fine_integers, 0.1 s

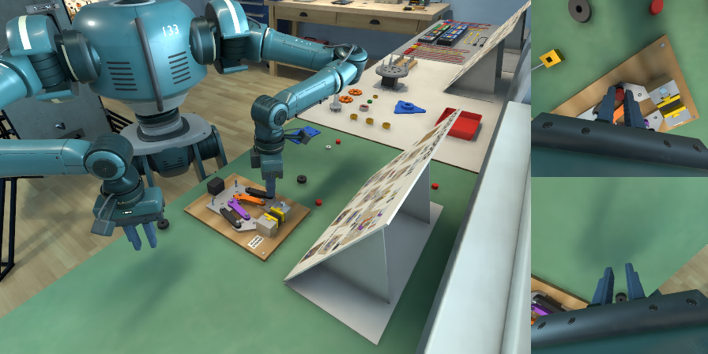R 407 -106 879, 0 0 -100, -21 -98 0, 20. L 348 200 867, 0 0 -100, 95 -31 0, 15. Base. Camera 881 -31 1352, -73 30 -61, 40 92 -2
40705,-10627,87925,-31222,3363,-22,1974,34775,19987,86681,25426,18431,-60,1489,0,0,0

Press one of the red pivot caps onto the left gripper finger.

40706,-10621,87924,-31220,3365,-25,1974,34775,19986,86181,25426,18431,-49,0,-12,-1,5
